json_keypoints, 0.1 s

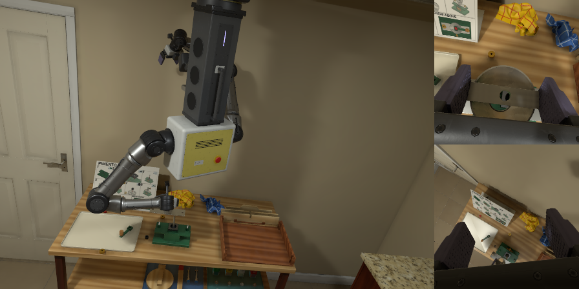R 450 -9 998, 58 5 -81, 14 -99 4, 94. L 86 91 285, 70 -44 -56, -54 -84 0, 86. Base. Camera -1129 753 1315, 72 -55 -42, -54 -82 16
{"right": {"points": [380.5, -14.9, 1095.1, 442.3, 47.0, 995.1, 457.9, -65.9, 999.9]}, "left": {"points": [1.5, 144.0, 352.0, 57.2, 46.2, 284.7, 113.9, 135.5, 284.9]}, "base": [0.0, 0.0, 0.000]}

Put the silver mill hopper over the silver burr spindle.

{"right": {"points": [380.6, -15.0, 1095.0, 442.4, 46.9, 995.0, 457.9, -65.9, 999.8]}, "left": {"points": [-4.5, 105.9, 331.3, 53.5, 12.0, 264.1, 105.1, 92.8, 264.0]}, "base": [0.1, 0.0, 0.000]}
